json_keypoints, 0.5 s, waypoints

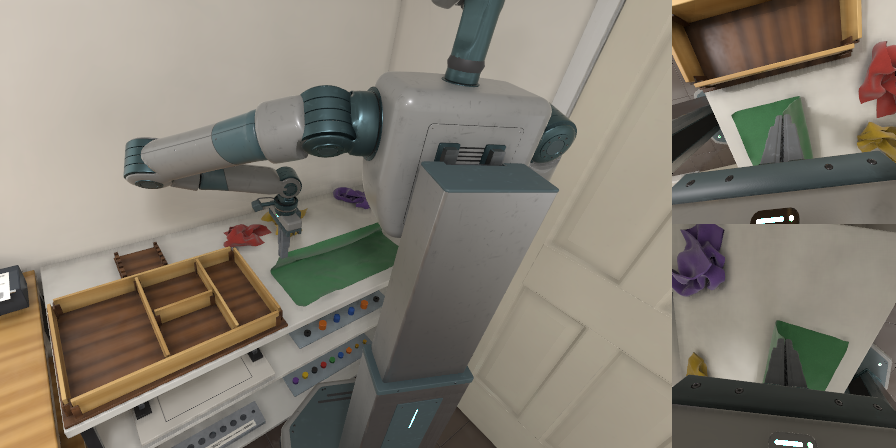R 520 -170 109, 19 18 -96, -84 -48 -26, 1. L 322 276 108, 4 -1 -100, 94 33 3, 2. Base. Camera -587 392 855, 79 -24 -56, -21 -97 12
{"right": {"points": [497.0, -190.8, 224.8, 529.2, -164.5, 111.7, 511.4, -174.6, 106.3]}, "left": {"points": [317.3, 277.1, 228.2, 332.2, 280.1, 108.6, 311.6, 272.7, 107.9]}, "base": [0.0, 0.0, 0.000]}

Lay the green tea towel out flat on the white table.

{"right": {"points": [406.9, -258.0, 154.2, 445.8, -201.6, 55.2, 436.9, -216.4, 45.2]}, "left": {"points": [196.8, 251.5, 161.5, 252.0, 240.2, 54.8, 229.5, 243.7, 45.6]}, "base": [0.2, 0.1, 0.000]}
